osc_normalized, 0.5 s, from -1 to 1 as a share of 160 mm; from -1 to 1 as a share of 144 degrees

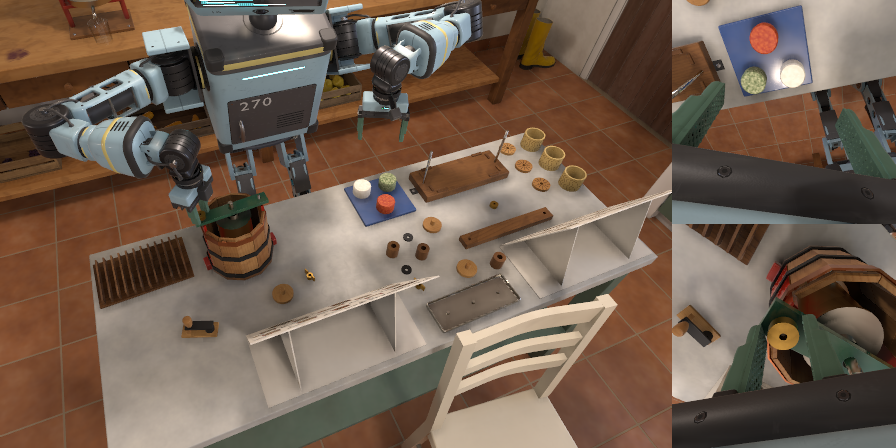R 400 -285 219, 0 0 -100, -77 64 0, 33. L 367 220 298, 0 0 -100, -42 -91 0, 100. Base. Camera 1199 -272 1094, -58 26 -78, 38 93 3

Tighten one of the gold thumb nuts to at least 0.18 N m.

[0.004, 0.005, 0.003, 0.001, 0.000, 0.423, 0.39, 0.000, 0.000, 0.000, 0.000, 0.000, 0.000, -0.81, 0.000, 0.000, 0.000]
